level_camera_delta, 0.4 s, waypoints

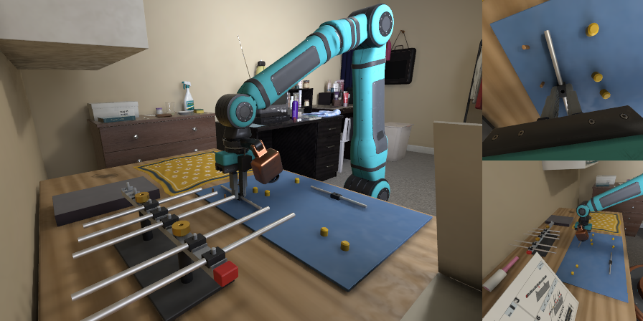R -14 277 651, 0 100 0, 83 0 56, 15. Base. Camera 303, -1 27 96, 100 3 0

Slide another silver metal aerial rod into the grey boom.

R486370492500528500485 B500500500
